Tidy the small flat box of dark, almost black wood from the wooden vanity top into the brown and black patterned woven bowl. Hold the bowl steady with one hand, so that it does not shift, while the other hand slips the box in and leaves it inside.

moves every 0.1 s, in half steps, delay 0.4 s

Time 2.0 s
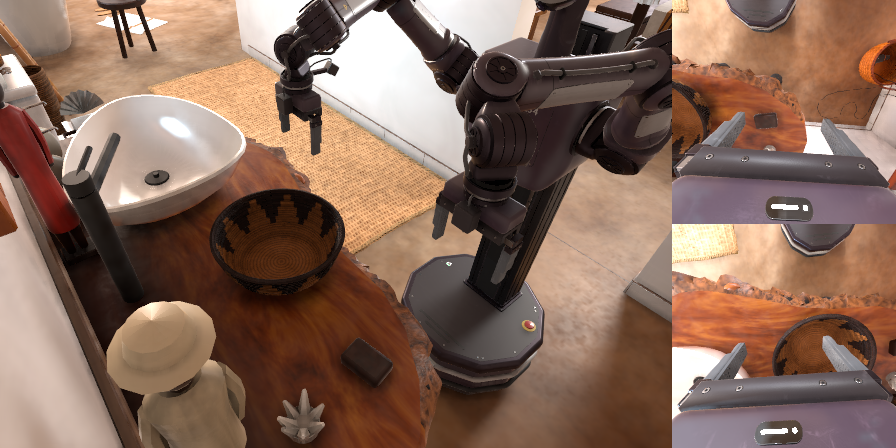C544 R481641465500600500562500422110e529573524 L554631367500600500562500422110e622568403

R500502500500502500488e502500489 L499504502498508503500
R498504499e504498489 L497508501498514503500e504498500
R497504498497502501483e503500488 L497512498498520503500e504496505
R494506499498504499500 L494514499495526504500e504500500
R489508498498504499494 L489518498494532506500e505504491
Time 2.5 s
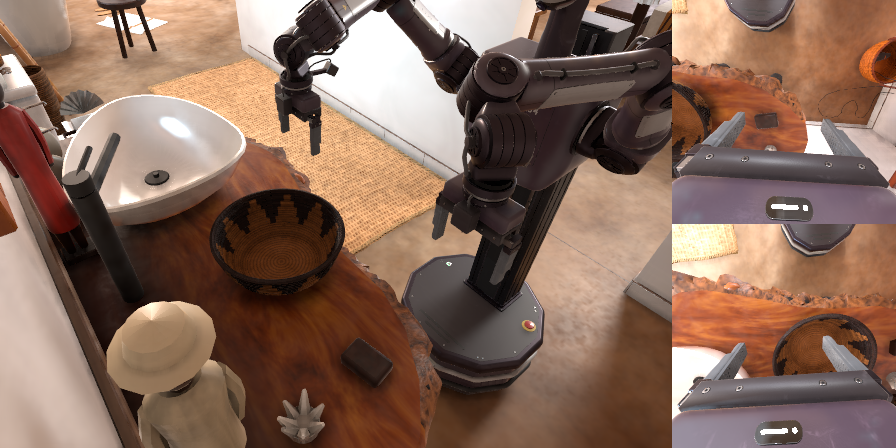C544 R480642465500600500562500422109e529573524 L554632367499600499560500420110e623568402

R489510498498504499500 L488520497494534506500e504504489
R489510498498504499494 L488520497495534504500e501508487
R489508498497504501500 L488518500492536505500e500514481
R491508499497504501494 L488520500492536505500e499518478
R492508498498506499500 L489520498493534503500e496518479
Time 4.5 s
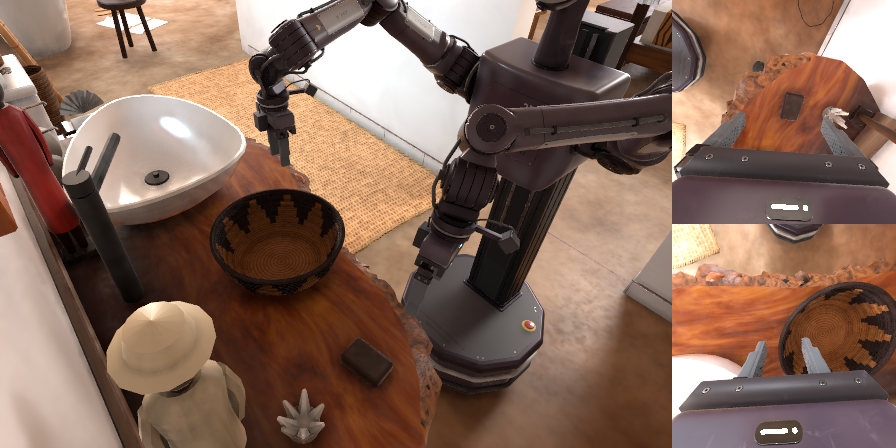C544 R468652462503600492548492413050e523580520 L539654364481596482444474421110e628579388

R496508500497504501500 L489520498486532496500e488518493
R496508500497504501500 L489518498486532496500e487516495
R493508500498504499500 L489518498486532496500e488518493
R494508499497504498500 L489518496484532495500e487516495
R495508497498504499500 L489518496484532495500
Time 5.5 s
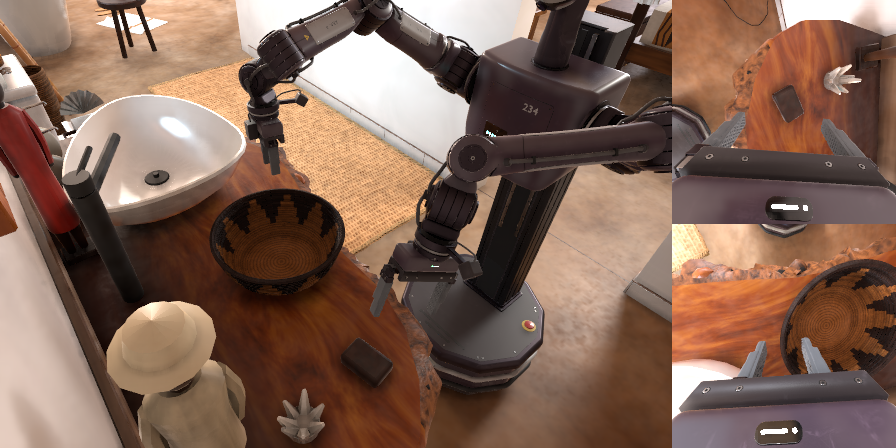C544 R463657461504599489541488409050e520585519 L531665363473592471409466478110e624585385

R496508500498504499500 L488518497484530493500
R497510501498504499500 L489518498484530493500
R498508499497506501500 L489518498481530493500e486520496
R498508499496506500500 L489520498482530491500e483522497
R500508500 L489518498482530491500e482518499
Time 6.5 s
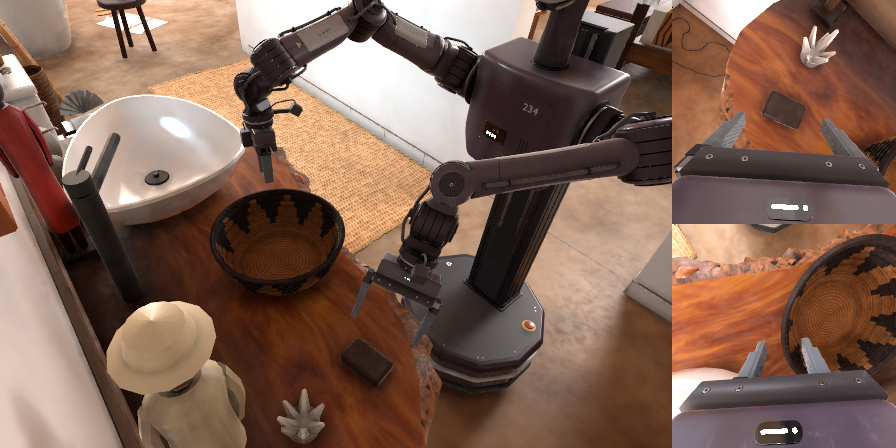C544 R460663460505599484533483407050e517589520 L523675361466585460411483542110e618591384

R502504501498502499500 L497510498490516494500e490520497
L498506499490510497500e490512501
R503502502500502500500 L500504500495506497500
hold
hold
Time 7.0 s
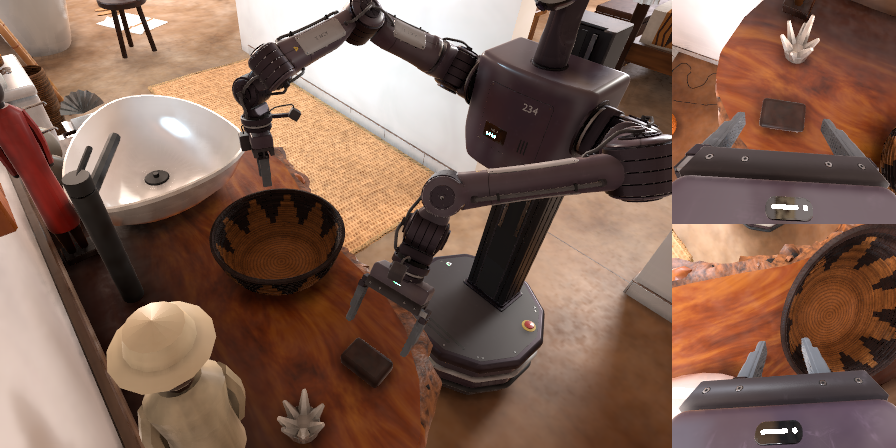C544 R459665459505598482529482406050e516591520 L520680361463582456422498562110e616597382

hold
hold
hold
R506496501 L504496500
R508496502
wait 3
R503502499500500500486 L503504499
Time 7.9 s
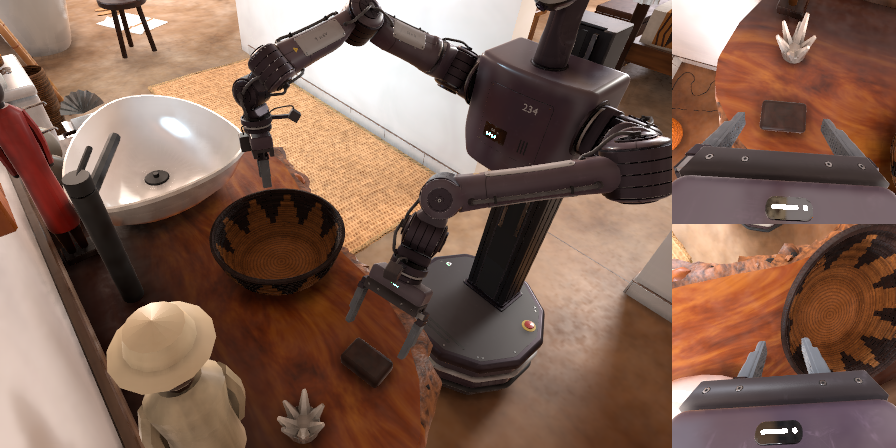C544 R459665460505598482528481406050e516591521 L520680361463581455423501564110e616597383

R504506498 L501508498
R504512498 L500514496
R504516498497500501500 L499518495
R505522496e488524497 L497524493501500503500
R505526496e487530495 L497528493e490528494
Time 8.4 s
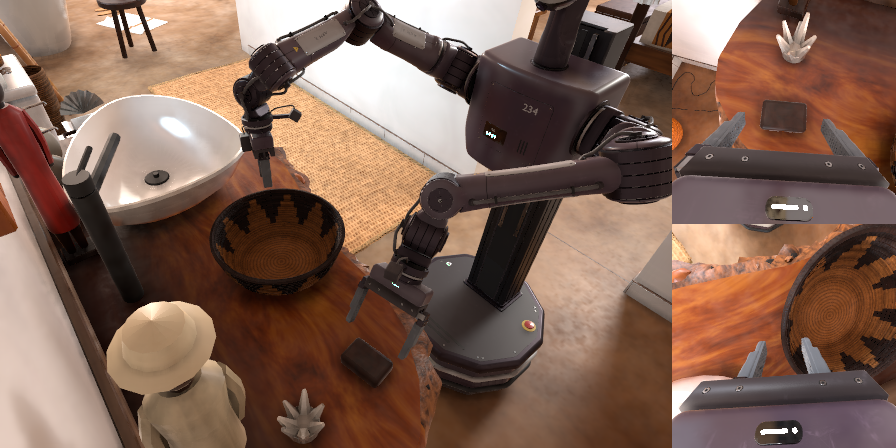C544 R459666459505598482528481406050e516591521 L520681360463581455423501564110e615598382

R503528495e489528491 L496530491e491538492
R504528493 L495530492e489534496
R506526494498500499500 L495530492
R505526496 L497528493
R504522498 L499526495
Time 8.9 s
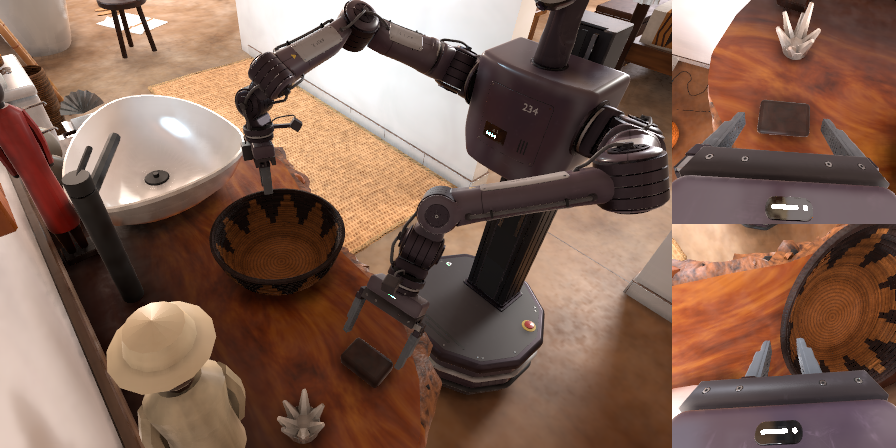C544 R459673458505598481528480406036e513596522 L519688359463581455423500564110e614604381

R505518496 L498520496
R505512496497500501500 L498516496
R504510498e494518494 L499508497
Re494518490 L502504501
L502500501
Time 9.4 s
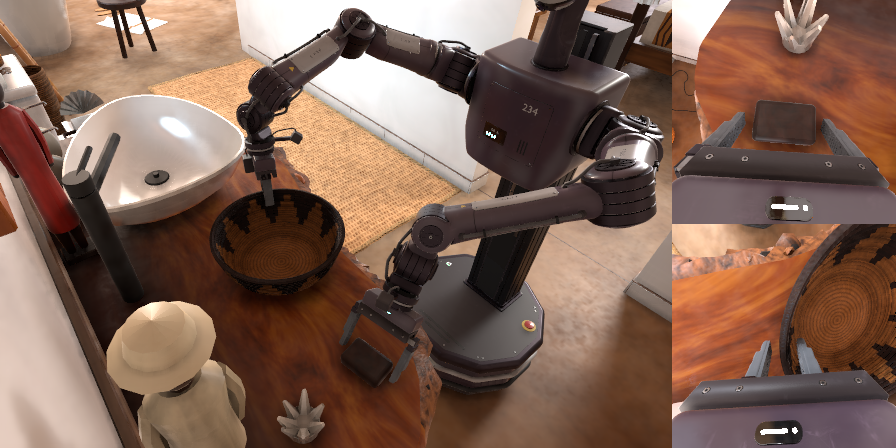C544 R460680457506598480528480406036e512600522 L517696357463581455423500564110e612609381

hold
hold
R503498502500500500496 L503498499499500502496
R502498504
hold
hold
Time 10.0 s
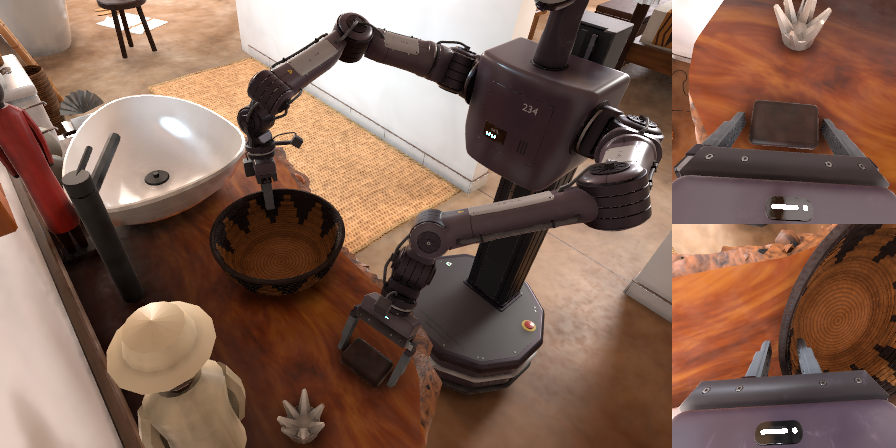C544 R460681456506598479528479406036e511602523 L517698356462581455423500564110e611610381

L503498502500500500496
R503498502502500501496
L503498499500500500496
R504498500500500500496
L502500501500500500496
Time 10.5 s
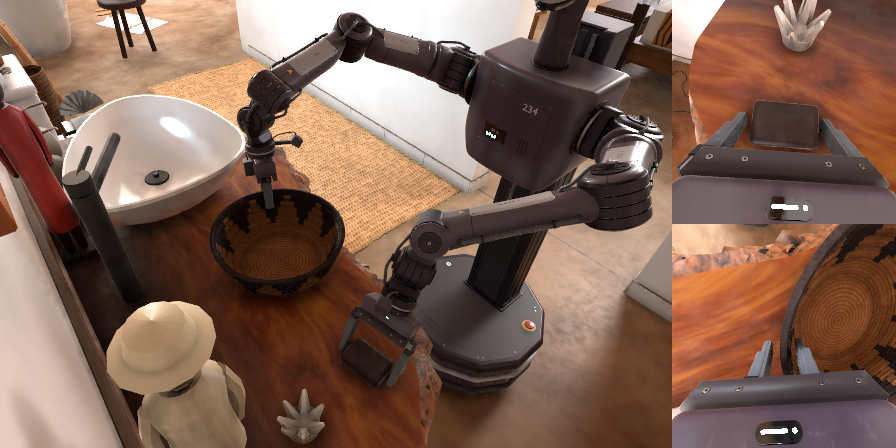C544 R460681457506598479528479406032e511602523 L517698356462581455423500564102e611610381

R504498500500500500496
L502498501500500500496
R503500502500500500496
L504498500500500500496
R503500502500500500496
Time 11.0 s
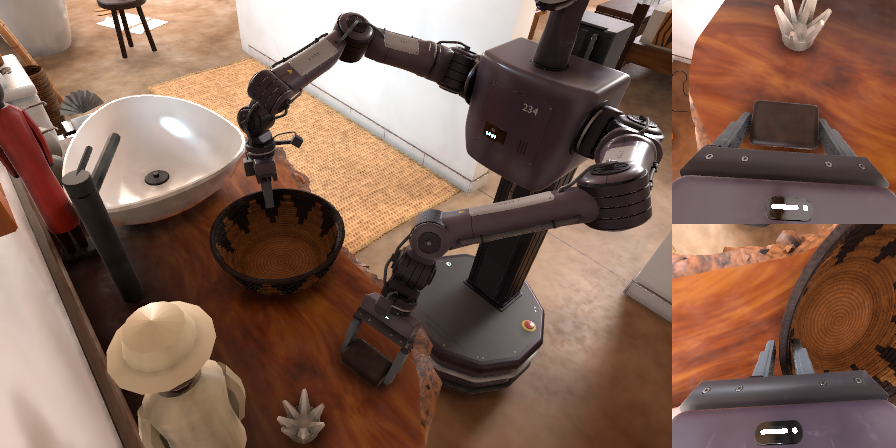C544 R460681457506598480528479406020e511602523 L517698356462581455423500564094e611610381

L503498499500500500496
R503500502500502500497
L502498501
R501500503502500501497 L502494501
L502486501
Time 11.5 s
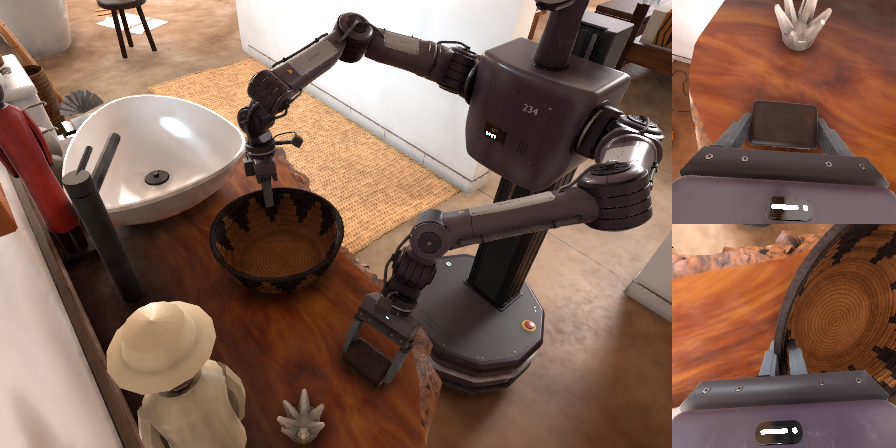C544 R460681457506598480528479407012e511602523 L517698356462581455423500564090e611610381

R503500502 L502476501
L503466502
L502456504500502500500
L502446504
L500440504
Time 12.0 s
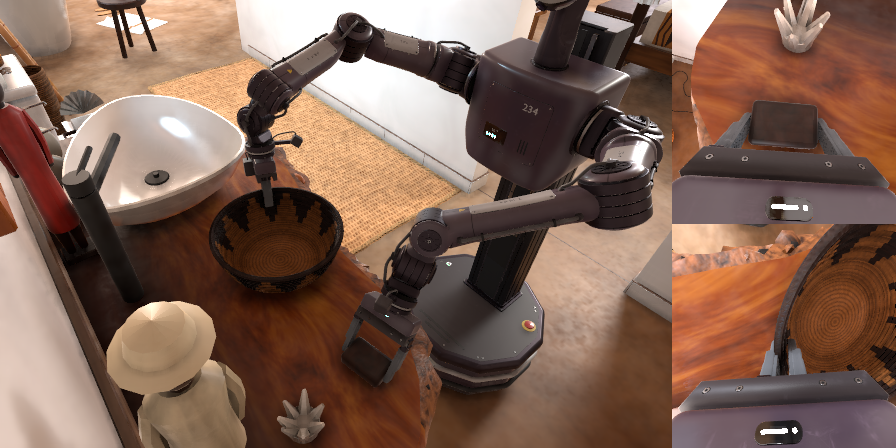C544 R460681457506597478529478407010e511603524 L517695356462581455423500564090e612608381

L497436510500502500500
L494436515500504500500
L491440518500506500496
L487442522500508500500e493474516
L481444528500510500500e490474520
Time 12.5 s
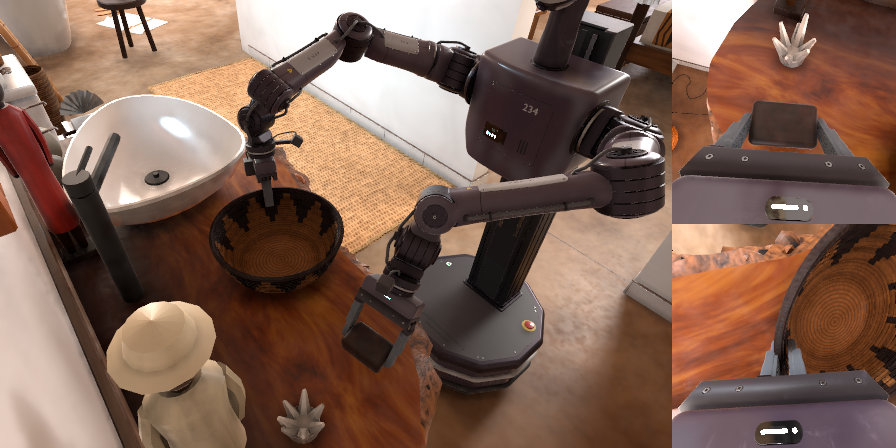C544 R460681457506597478528477407010e511603524 L516681358461581455424500566086e614602382

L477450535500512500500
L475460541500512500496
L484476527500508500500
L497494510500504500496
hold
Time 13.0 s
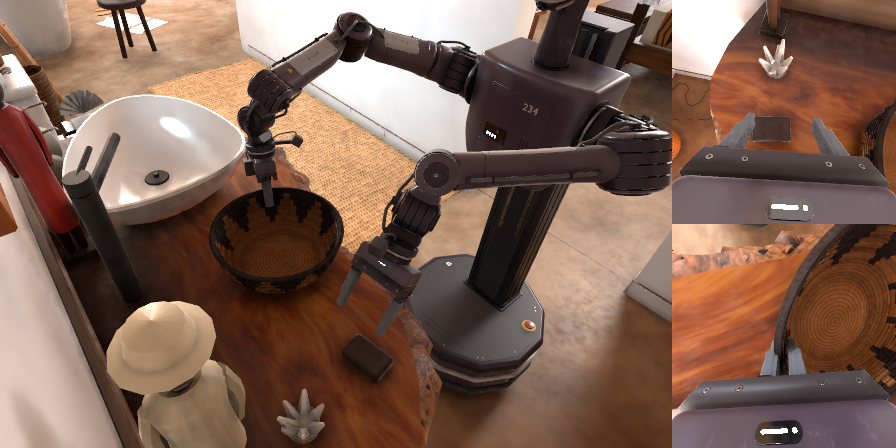C544 R460681457506597478528477407010e511603524 L511665365458581459430500572082e613595386

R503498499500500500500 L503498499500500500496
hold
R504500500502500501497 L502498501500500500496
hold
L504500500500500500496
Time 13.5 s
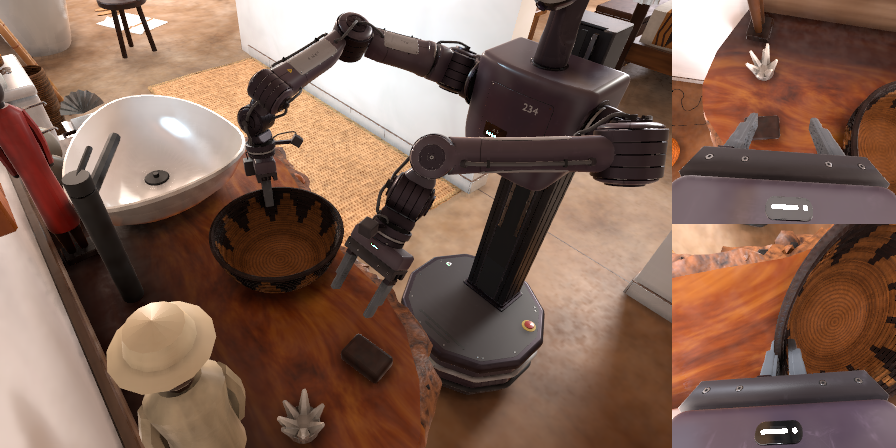C544 R460681456506597477529476407010e511603524 L509663368457581460433500574070e612593387

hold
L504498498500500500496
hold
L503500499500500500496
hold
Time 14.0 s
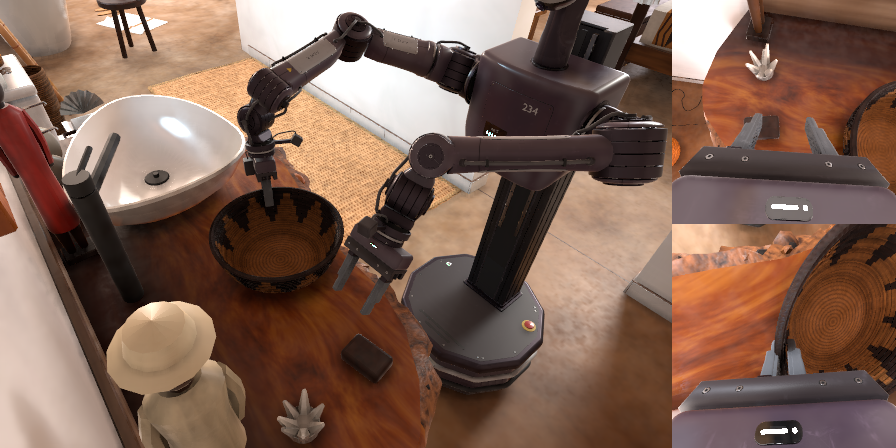C544 R460681456507597476529475407009e511603525 L509663368457581460433501574062e612593387

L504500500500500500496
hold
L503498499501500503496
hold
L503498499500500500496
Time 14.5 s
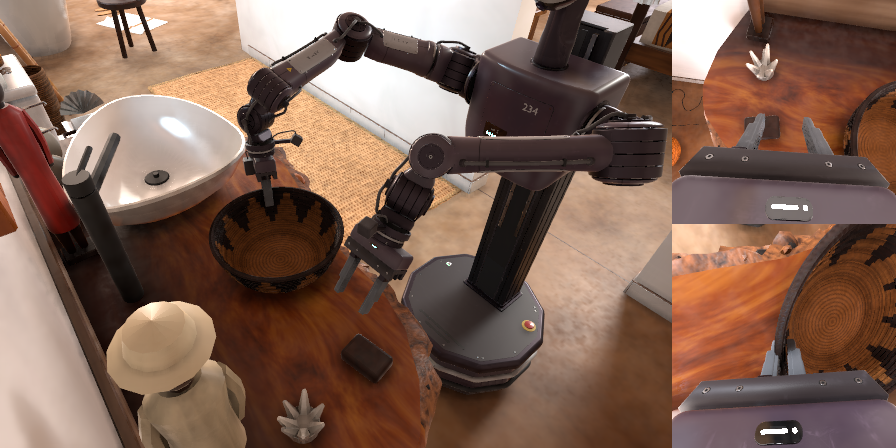C544 R460681456507597476529475408009e511603525 L509663368457581460433501574050e612593387

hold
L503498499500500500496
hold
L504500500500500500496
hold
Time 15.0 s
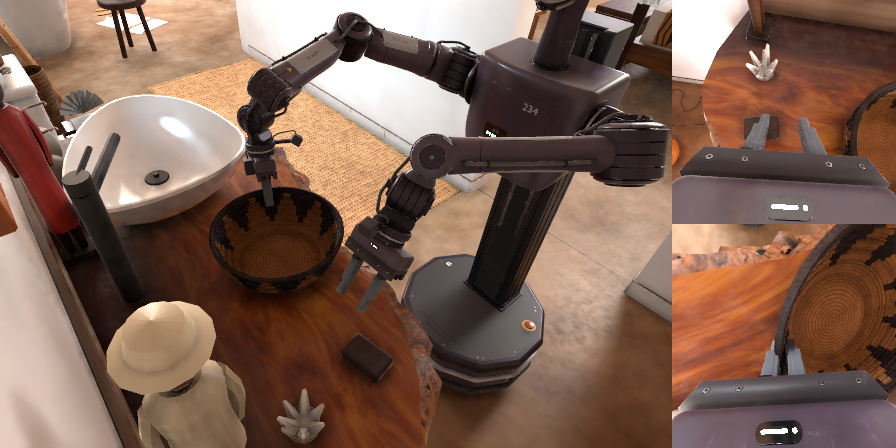C544 R460681456507597476529475408009e511603525 L509662368456581460433500574042e612593387

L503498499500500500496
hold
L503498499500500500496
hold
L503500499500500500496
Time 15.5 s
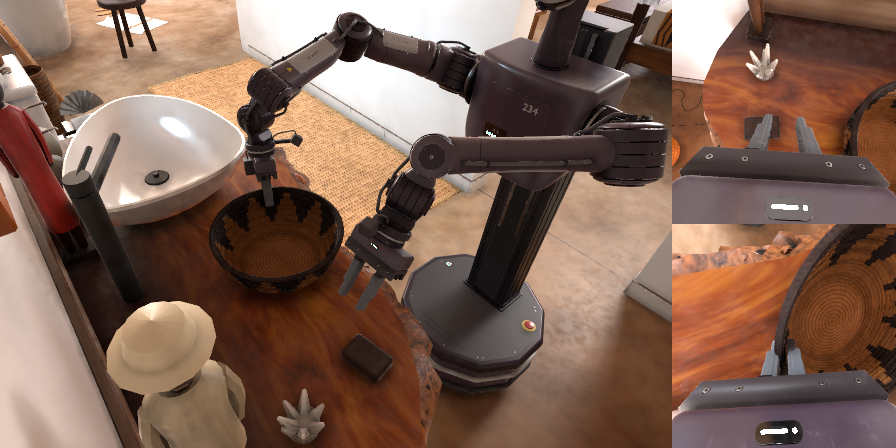C544 R460681456507597476529475408009e511603525 L509662368457581460433500574030e612593387

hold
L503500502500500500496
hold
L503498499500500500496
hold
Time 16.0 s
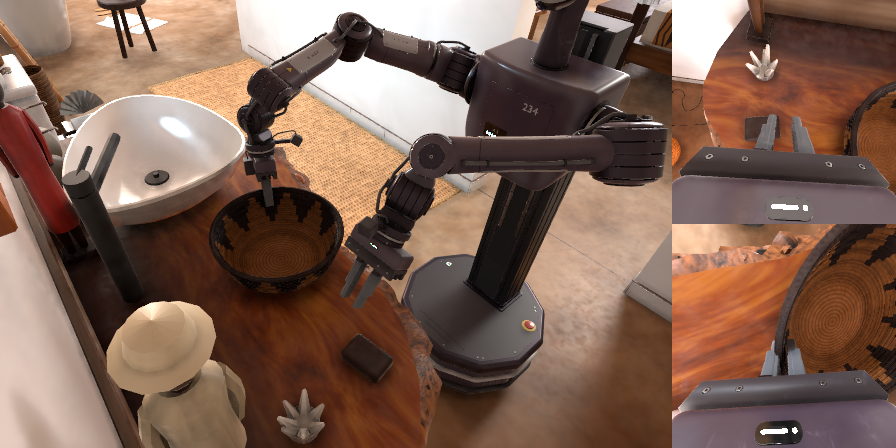C544 R460681456507597476529475408009e511603525 L509663368457581460433501574022e612593387

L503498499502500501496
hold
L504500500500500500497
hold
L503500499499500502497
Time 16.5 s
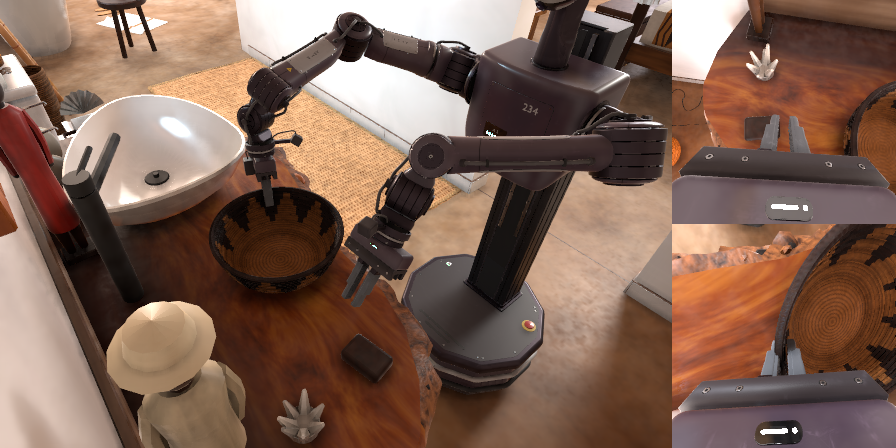C544 R460681456507597476529475408009e511603525 L508662368457581461433500574010e612593387

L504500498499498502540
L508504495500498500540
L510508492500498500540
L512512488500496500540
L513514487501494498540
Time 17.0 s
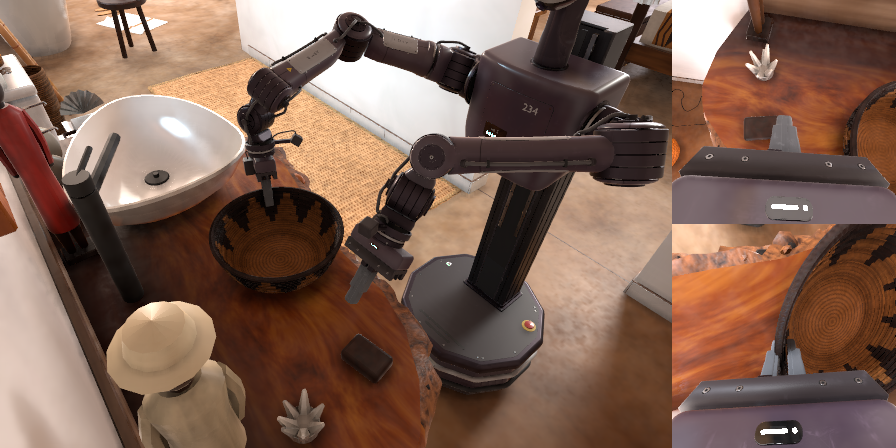C544 R460681456507597476529475408009e511603525 L509663368456581460433500574000e612593387

L515518486503494499540
L516520484502494501540
L515522483500494500540
L514524485500496500540
L513526487500496500540
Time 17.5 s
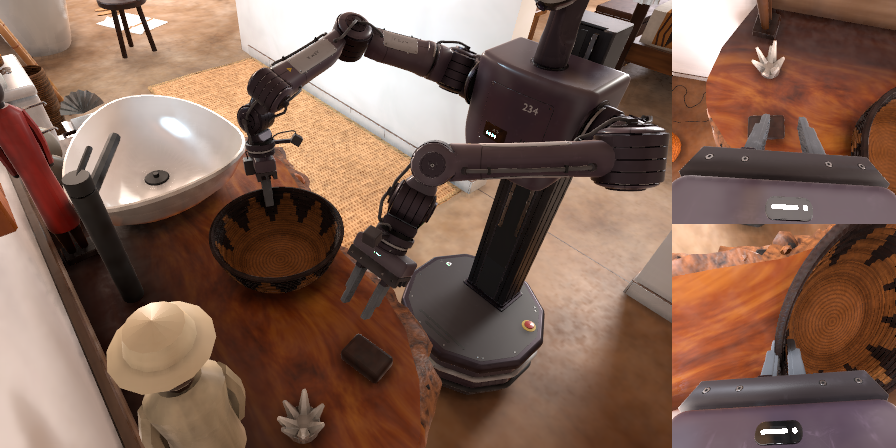C544 R460681456507597476529475408009e511603525 L511666365459581459430500571040e613595385

L512526488500496500540
L508526491500496500530
L508526491500496500500
L510526492500496500500
L509526493
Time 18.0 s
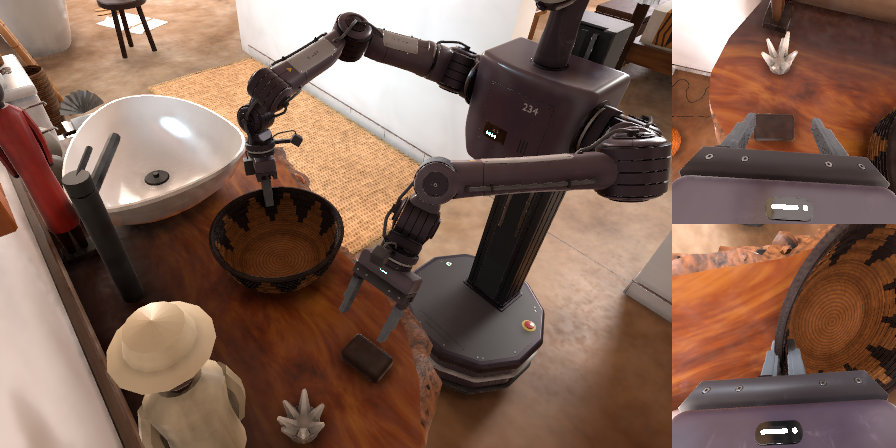C544 R460681456507597476529475408009e510603525 L514673361461581457427500568080e614598383

L507528492500498500500
L506530494
L505528496
L505528496500498500500
L505528496
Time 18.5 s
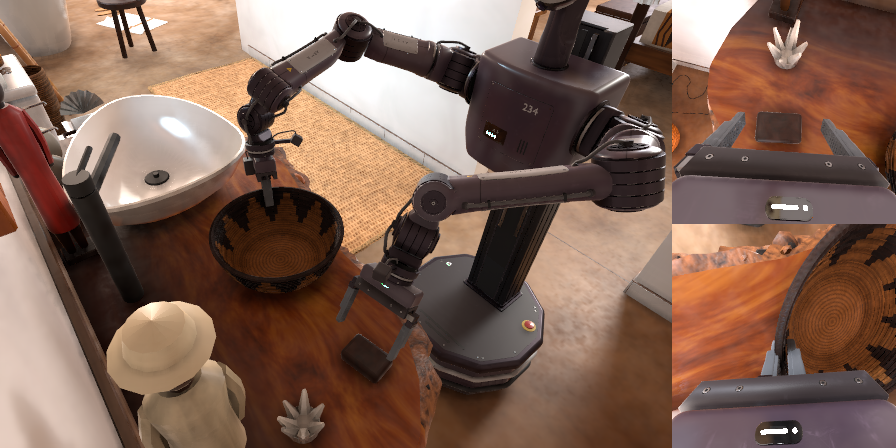C544 R460681456507597476529475408009e510603525 L516681359462582456425500566110e613602382

L504528498
L504528498e489514503
L504526498e488512505
L503526499
L503522499
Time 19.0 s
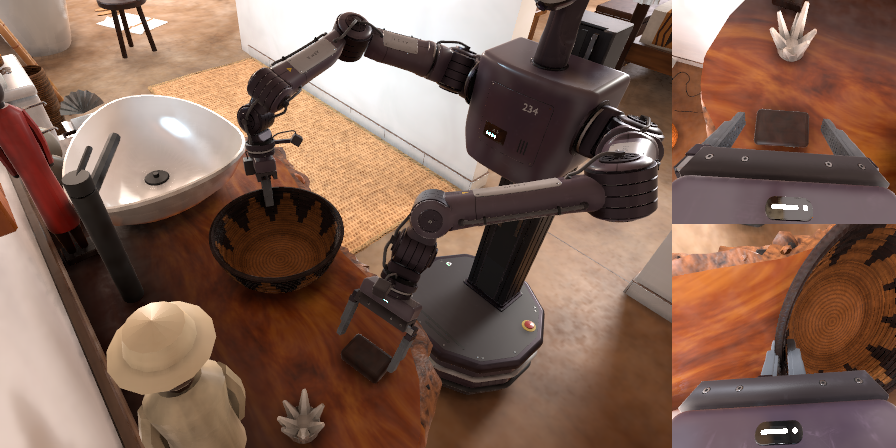C544 R460681456507597476529475408009e511603525 L516689358463582456424500565110e612606381

L503518499
L504514500
L504510500
L503506499
L503502499
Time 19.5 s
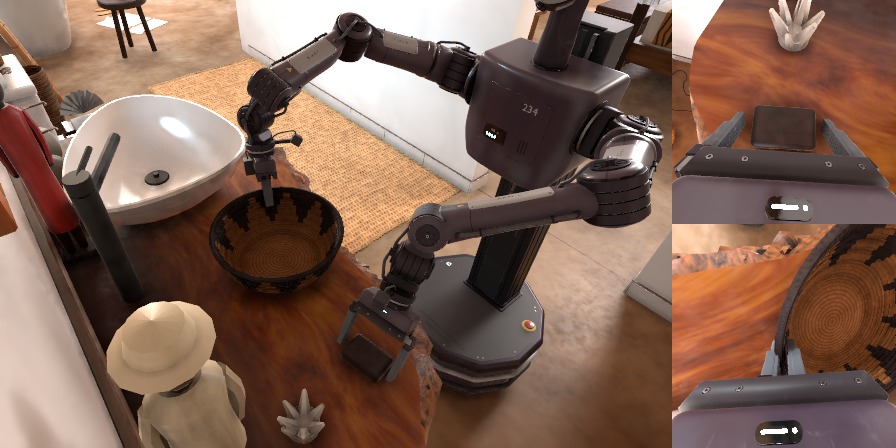C544 R460681456507597476529475408009e511603525 L516696358463582456424500565110e611609381

hold
hold
L502498501502500501460
L502498501502500501460
L503500499500500500460
L503500499500500500460
